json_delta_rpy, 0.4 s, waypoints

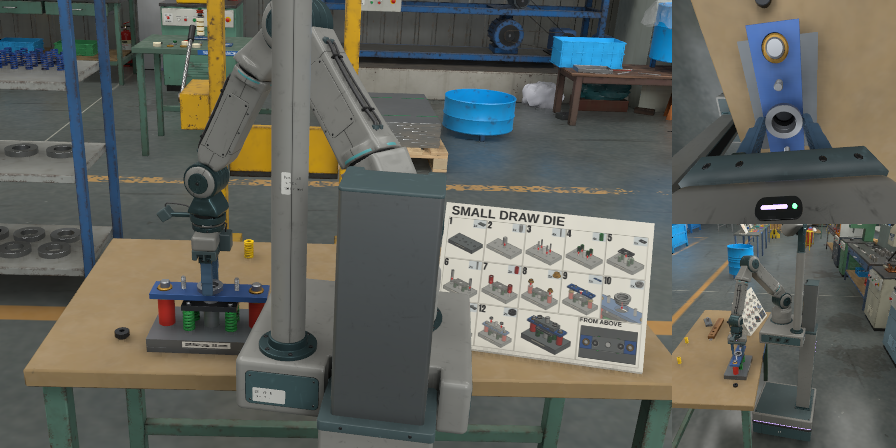R 262 382 125, 0 0 -100, 99 12 0, 52. Base. Camera -1068 -55 809, 92 13 -37, 15 -99 3

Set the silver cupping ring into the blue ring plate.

{"arm": {"position": {"x": 0.0, "y": 0.2, "z": -0.1}, "rotation": {"roll": 0.0, "pitch": -0.1, "yaw": 0.0}, "grip": 0.57}, "base": {"forward": 0.2, "left": 0.1, "turn_left": 0.0}}
